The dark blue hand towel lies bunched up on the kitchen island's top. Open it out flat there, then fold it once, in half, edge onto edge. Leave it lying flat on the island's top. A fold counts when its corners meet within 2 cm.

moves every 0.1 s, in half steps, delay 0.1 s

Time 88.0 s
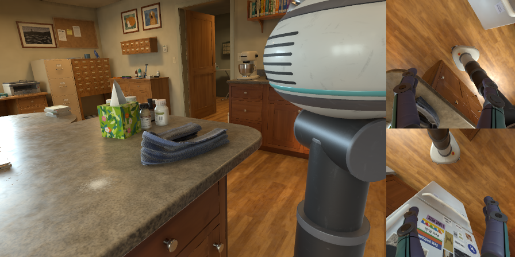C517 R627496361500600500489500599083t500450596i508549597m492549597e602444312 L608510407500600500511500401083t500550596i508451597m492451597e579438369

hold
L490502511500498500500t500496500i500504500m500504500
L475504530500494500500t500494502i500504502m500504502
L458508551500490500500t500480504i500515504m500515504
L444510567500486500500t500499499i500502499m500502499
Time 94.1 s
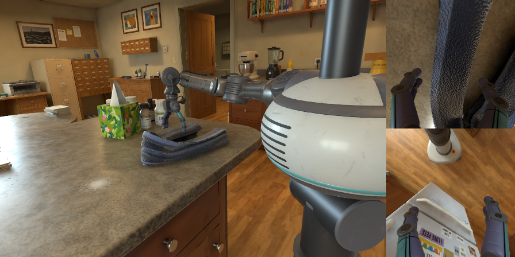C517 R627526361500600500489500599083t500450596i508549597m492549597e602474312 L484559443500600500578500437077t500544596i508456597m492456597e539527442

L502546499
L500540500
L500530500
L500518500
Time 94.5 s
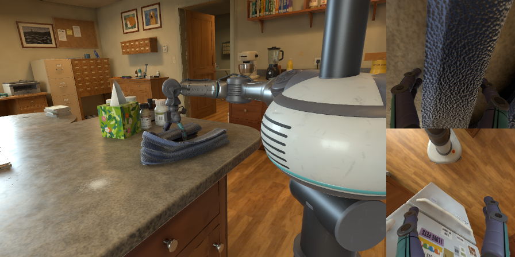C517 R627526361500600500489500599083t500450596i508549597m492549597e602474312 L484567443500600500577500437077t500544596i508456597m492456597e540528443

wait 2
R500500500 Lt500499500i500501500m500501500
Lt500496500i500504500m500504500
Lt500496500i500504500m500504500
Lt500496500i500504500m500504500
Li500504500m500504500
Lt500498500i500504500m500504500
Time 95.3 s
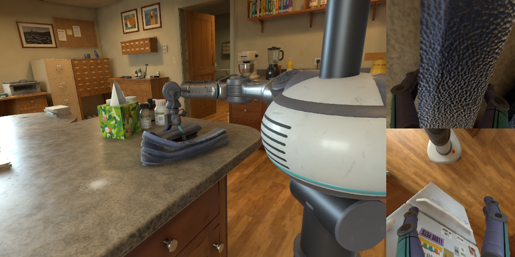C517 R627526361500600500489500599083t500450596i508549597m492549597e602474312 L484568443500600500577500437065t500539596i508462597m492462597e540528443

Lt500498500i500504500m500504500
Lt500498500i500504500m500504500
Lt500497500i500504500m500504500
Lt500497500i500504500m500504500
Lt500497500i500504500m500504500
Lt500497500i500505500m500505500
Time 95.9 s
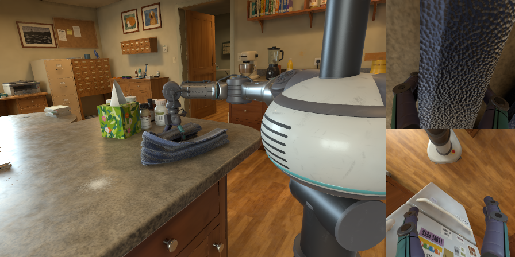C517 R627526361500600500489500599083t500450596i508549597m492549597e602474312 L484568443500600500577500437056t500535596i508468597m492468597e540528443

Lt500497500i500505500m500505500
Lt500497500i500505500m500505500
Lt500496500i500505500m500505500
Li500505500m500505500
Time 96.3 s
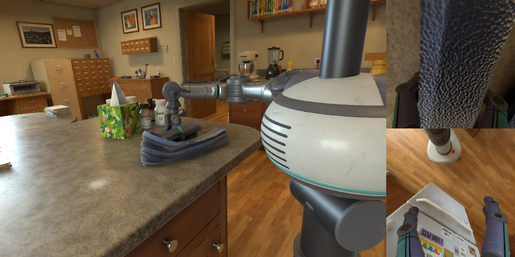C517 R627526361500600500489500599083t500450596i508549597m492549597e602474312 L484568443500600500577500437047t500532596i508473597m492473597e540528443

Lt500496500i500505500m500505500
Lt500496500i500505500m500505500
Lt500496500i500505500m500505500
Lt500495500i500505500m500505500
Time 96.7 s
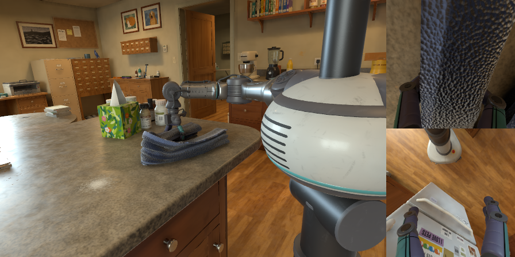C517 R627526361500600500489500599083t500450596i508549597m492549597e602474312 L484568443500600500577500437037t500527596i508479597m492479597e540528443

Lt500495500i500506500m500506500
Lt500495500i500506500m500506500
Lt500495500i500506500m500506500
Lt500494500i500506500m500506500
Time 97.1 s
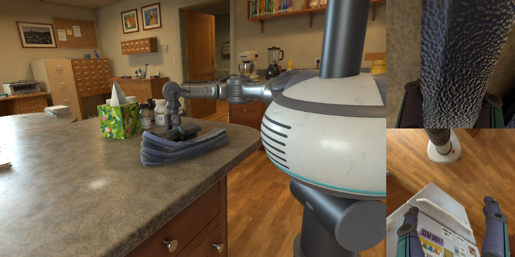C517 R627526361500600500489500599083t500450596i508549597m492549597e602474312 L484568443500600500577500437026t500522596i508485597m492485597e540528443

Lt500494500i500506500m500506500
Lt500494500i500506500m500506500
Lt500494499i500506499m500506499
Lt500493499i500507499m500507499
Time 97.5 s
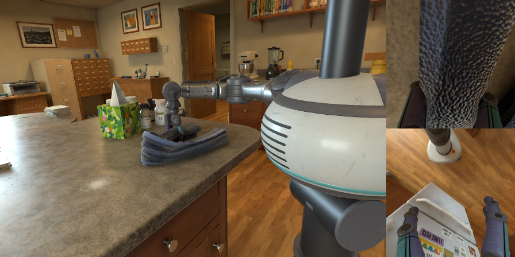C517 R627526361500600500489500599083t500450596i508549597m492549597e602474312 L484568443500600500577500437015t500517597i508490598m492490598e540528443

Lt500493499i500507499m500507499
hold
Lt500498499i500507499m500507499
Li500507499m500507499
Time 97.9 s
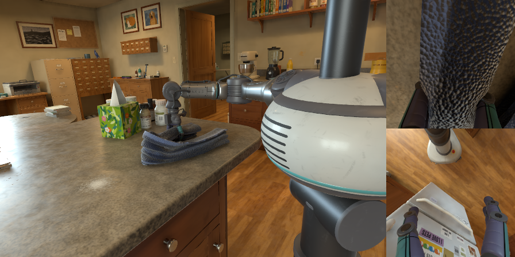C517 R627526361500600500489500599083t500450596i508549597m492549597e602474312 L484568443500600500577500437009t500515597i508494598m492494598e540528443

Li500508499m500508499
Lt500494498i500506497m500505497
Lt500479490i500516490m500515490
Lt500468479i500524482m500523482
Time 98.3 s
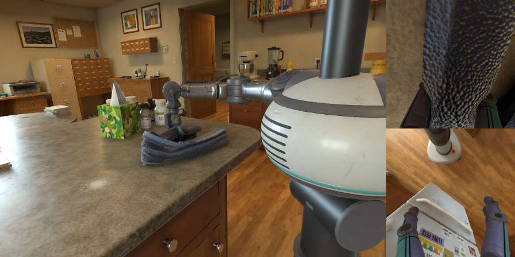C517 R627526361500600500489500599083t500450596i508549597m492549597e602474312 L484568443500600500577500437005t500514596i508498597m492498597e540528443

Lt500466473i500526479m500526479
Lt500467474i500525480m500525480
hold
Lt500468475
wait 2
L497482499500498500500
L496460500500494500500e494486501
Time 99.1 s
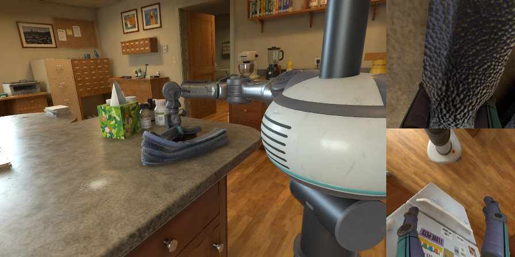C517 R627526361500600500489500599083t500450596i508549597m492549597e602474312 L484567443500600500578500437002t500513595i508499596m492499596e540528442

L493438499500492500500e488480499
L488426497501488502500
L477428493504478503500
Re501500502 L463434493507466505500e460480482
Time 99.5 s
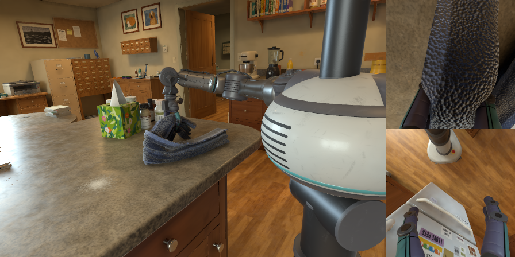C517 R627526362500600500489500599083t500450596i508549597m492549597e602474312 L481553443499600501584501446002t500513595i508499596m492499596e535524441

L450444493511452508500e457474474
L440454491514442511500e450478471
L435460489517438512500m500525481
L432462488517436512500
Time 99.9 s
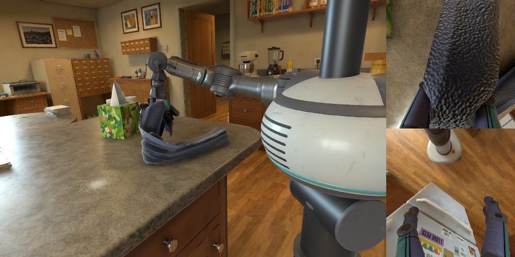C517 R627526361500600500489500599083t500450596i508549597m492549597e602474312 L469542441490599508598511483001t500512595i508500596m492499596e525519435

L433466486517436512500
L438470481516436510500
L445476478516438510500
L454484473518438509500
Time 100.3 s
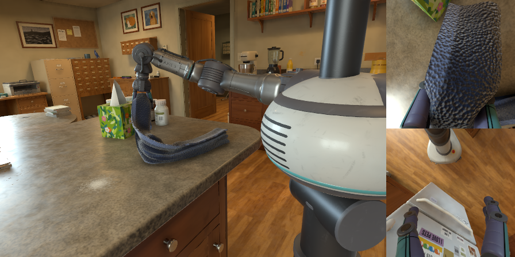C517 R627526361500600500489500599083t500450596i508549597m492549597e602474312 L455536437477597512594518530000t500511595i508500596m492499596e517514427

L462492472520436508500i500524481
L466494470519436507500
L468496466519436507500t500470476e487506486
L469498464519436507500
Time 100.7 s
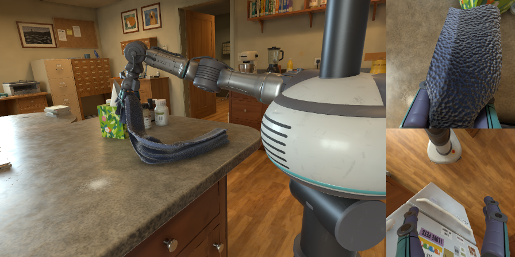C517 R627526361500600500489500599083t500450596i508549597m492549597e602474312 L447534431466593512568515572000t500511595i508500596m492499596e514514423

L469502464519438507500
L471502463519438507500
L473506462520436508500
L475508461520436508500
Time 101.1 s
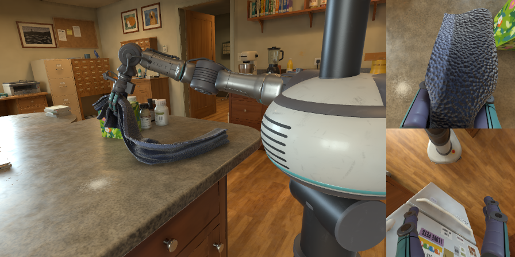C517 R627526361500600500489500599083t500450596i508549597m492549597e602474312 L441535423457590507528506596000t500510595i508500596m492499596e512515421

L476512460521438507500
L479518457524440508500e490514494
L481524456524440508500e493520495
L484526459524440508500e496520497
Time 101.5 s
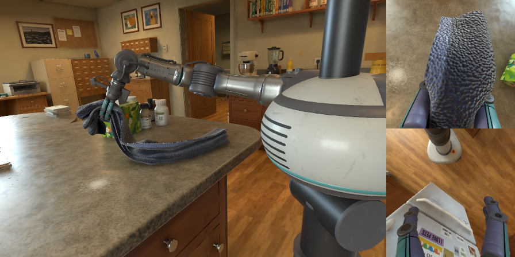C517 R627526361500600500489500599083t500450596i508549597m492549597e602474312 L436539414450586501483489598000t500510595i508500596m492499596e511518419

L490532465524440508500e499520503
L495538471523446507500e500524504
L501550479519464498500
L505560487513484489500
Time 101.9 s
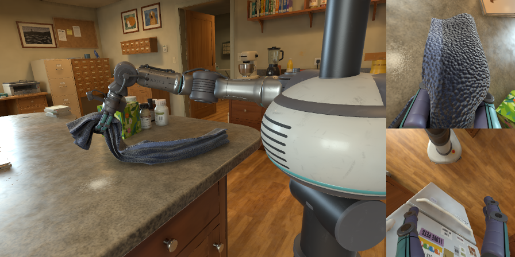C517 R627526362500600500489500599083t500450596i508549597m492549597e602474312 L435548408448585496450474582000t500510594i508500596m492500596e511522419

L508564494509494487500
L512562501509496487500
L511554504508496489500
L508540503505498491500t500472477i500523482m500524481
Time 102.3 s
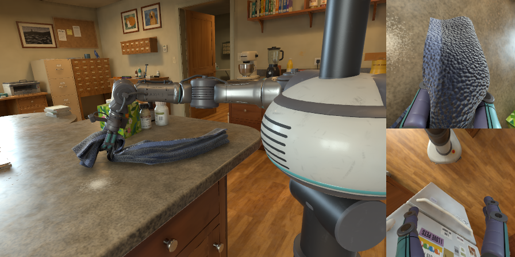C517 R627526361500600500489500599083t500450596i508549597m492549597e602474312 L437561407456590499444473579000t500510594i508500596m492500596e510526418

L505522502t500480488i500512492m500513491
Lt500503500i500488501m500488501
Lt500521502i500469502m500472502
Lt500526502i500468501m500468500
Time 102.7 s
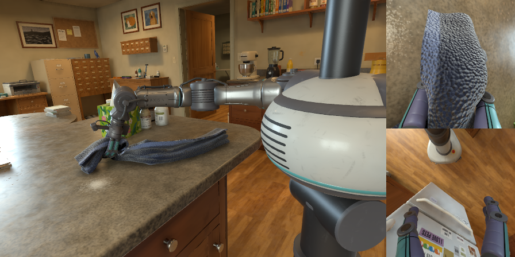C517 R627526361500600500489500599083t500450596i508549597m492549597e602474312 L437564407458591500444474578014t500515595i508489597m492489597e510527418

Lt500522500i500476499
Lt500509499i500489498m500489498
Li500497499m500497499
Lt500499500
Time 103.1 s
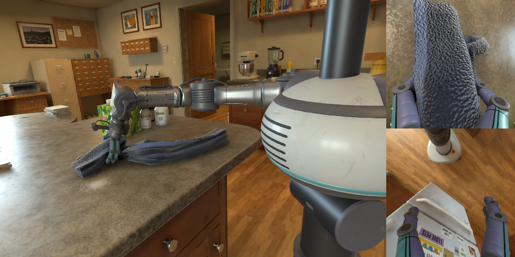C517 R627526361500600500489500599083t500450596i508549597m492549597e602474312 L437563407458591500444474578056t500534596i508467596m492467597e510527418

hold
hold
hold
hold
L504482500t500501500i500498500m500498500
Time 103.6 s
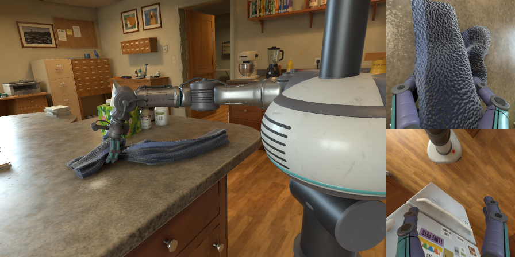C517 R627526361500600500489500599083t500450596i508549597m492549597e602474312 L437563407458591500444474578055t500534596i508467596m492467597e510527418

L509462500t500505500i500495500m500495500
L515444499t500508500i500492500m500492500
L522434500500502500500t500510500i500490500m500490500e509480518
L529440504498514496500i500493500m500493500
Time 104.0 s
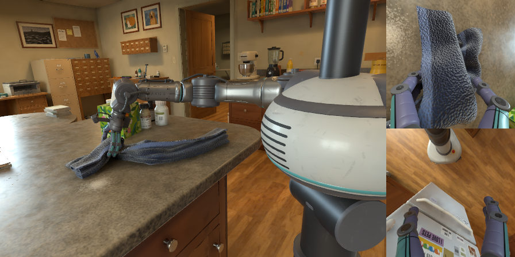C517 R627526361500600500489500599083t500450596i508549597m492549597e602474312 L440555407458591500444474578067t500539596i508461597m492461597e512523421

L531454505495530494500
L531468505491544491500
L532476507488556488500
L535482508485560487500
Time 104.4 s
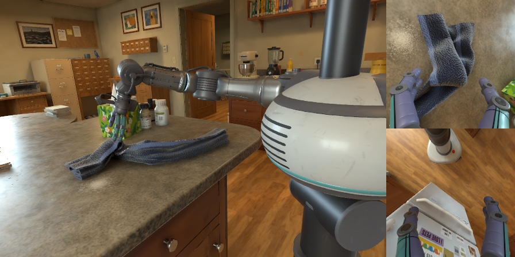C517 R627526361500600500489500599083t500450596i508549597m492549597e602474312 L446546409463593505464480591078t500545596i508456597m492456597e514519423

L537486509487560486500
L537486509487560486500e508498507
L537486511487560486500e508500507
L537488511487560486500e505494506
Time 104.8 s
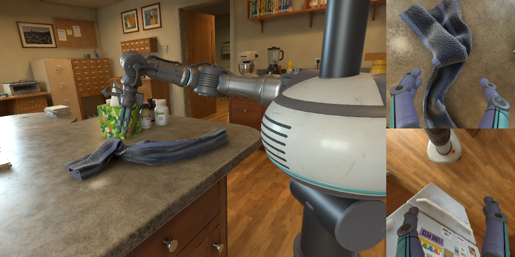C517 R627526361500600500489500599083t500450596i508549597m492549597e602474312 L455542411476597509506492599078t500545596i508456597m492456597e515518425

L536488509488560488500e511482510
L537490509488560488500e519474515
L538492510487560486500e521474516
L537494511487560486500e520480515
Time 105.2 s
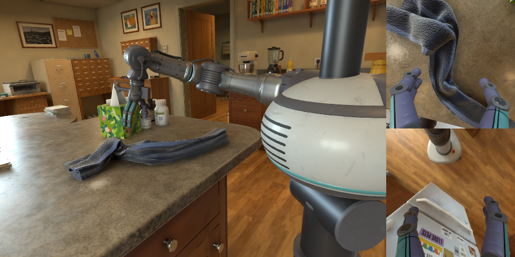C517 R627526361500600500489500599083t500450596i508549597m492549597e602474312 L463540413489599508548498588078t500545596i508456597m492456597e518513428

L537496511488562488500e521486516
L542498513489562492500
L546500513490562494500
L552504515494562496500
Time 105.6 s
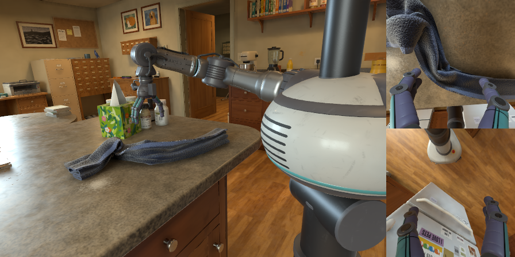C517 R627526361500600500489500599083t500450596i508549597m492549597e602474312 L472540415499600502582500558078t500545596i508456597m492456597e524512433

L554506516499562498500
L554510516500562500500
L554514516500564500500
L555518518500564500500
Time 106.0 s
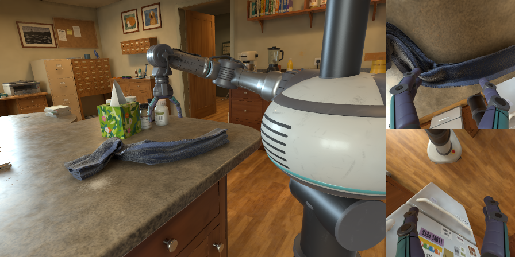C517 R627526361500600500489500599083t500450596i508549597m492549597e602474312 L483541419500600500599500515078t500545596i508456597m492456597e534515440

L555518518500564500500
L555518518500562500500
L555518518500562500500
L554518516500564500500
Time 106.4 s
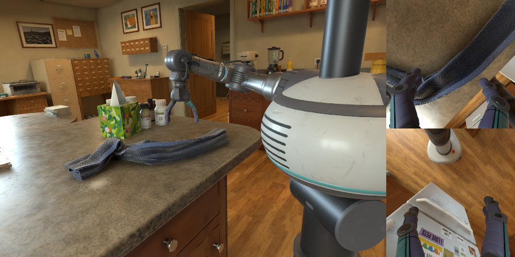C517 R627526361500600500489500599083t500450596i508549597m492549597e602474312 L495546423500600500595500469078t500545596i508456597m492456597e545520444

L553518517500562500500
L545514514500552500500
L534510510500538500500
L518506505500520500500
